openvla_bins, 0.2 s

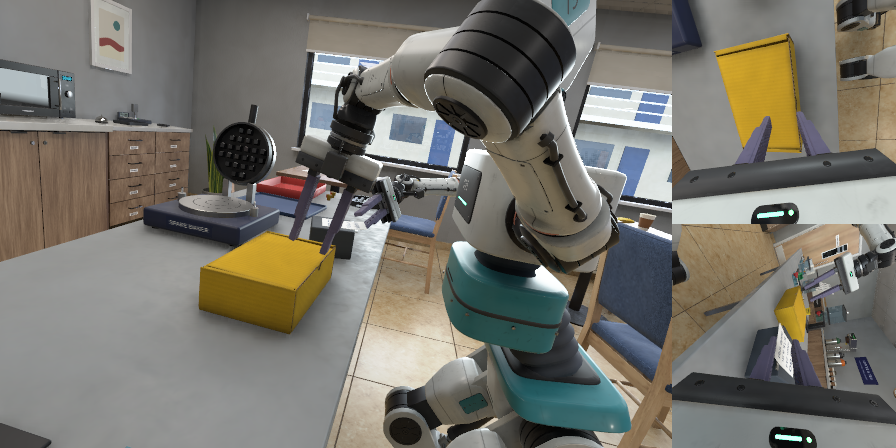R 70 -11 981, -54 41 -73, -33 -90 -27, 28. L -44 27 637, -36 89 29, 91 40 -13, 47. Base. Camera 319, 14 -96 -25

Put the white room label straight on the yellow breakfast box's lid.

128 127 127 128 128 128 55 128 128 128 128 128 128 94 128 128 128
